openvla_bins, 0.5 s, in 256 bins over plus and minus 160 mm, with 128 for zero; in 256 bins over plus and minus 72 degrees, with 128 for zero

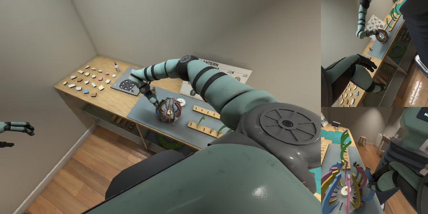R -9 -15 651, 42 44 80, 33 74 -58, 1, tips 13 32 105, 18 46 106, 3 47 105. L -497 111 378, 1 56 83, -71 59 -39, 46, tips 12 -10 104, 18 -69 106, 3 -69 106. Base. Head -25 55. Camera 709, 0 -57 -82

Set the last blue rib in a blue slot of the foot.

129 128 129 128 128 128 0 128 128 128 128 128 128 128 128 128 128 128 128 128 128 128 147 128 128 128 128 128 128 128 128 128 128 128 128 128 128
